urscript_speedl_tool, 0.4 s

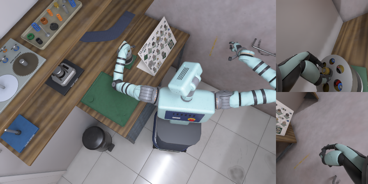R 565 1188 736, 1 97 26, 3 -26 97, 0, tips 28 65 80, 24 92 102, 4 34 54. L -238 1366 895, 0 100 0, 48 0 -88, 14, tips 13 -21 104, 13 -58 106, 5 -36 62. Base. Camera 2351, -8 93 35, 100 8 0

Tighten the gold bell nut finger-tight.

speedl(in_tool([-0.001, 0.001, 0.001, 0.00, 0.00, 0.00]), a=5) # right
rq_move(255) # right
set_thumb([0.000, 0.000, 0.000]) # right
set_index([0.000, 0.000, 0.000]) # right
set_middle([0.000, 0.000, 0.000]) # right
speedl(in_tool([0.002, 0.000, -0.001, 0.02, 0.00, -0.28]), a=5) # left
rq_move(239) # left
set_thumb([0.002, -0.013, 0.003]) # left
set_index([0.003, 0.020, 0.000]) # left
set_middle([0.000, 0.000, 0.000]) # left
set_base([0.000, 0.000, 0.000])
